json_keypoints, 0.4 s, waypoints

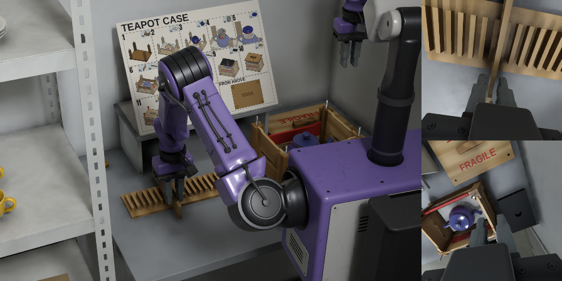R 626 -218 300, 0 0 -100, -8 -100 0, 18. L 492 312 48, 0 0 -100, 11 -99 0, 20. Base. Camera -891 626 1133, 81 -24 -54, -28 -96 1
{"right": {"points": [626.1, -217.7, 420.3, 628.1, -199.2, 300.3, 624.9, -237.1, 300.4]}, "left": {"points": [492.4, 312.3, 167.6, 494.0, 291.9, 47.6, 489.6, 331.7, 47.5]}, "base": [0.0, 0.0, 0.000]}

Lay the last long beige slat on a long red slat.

{"right": {"points": [626.1, -217.8, 420.3, 628.1, -199.3, 300.3, 624.8, -237.2, 300.4]}, "left": {"points": [491.9, 311.5, 161.0, 493.9, 291.3, 41.0, 489.3, 331.1, 40.9]}, "base": [0.0, 0.0, -0.001]}
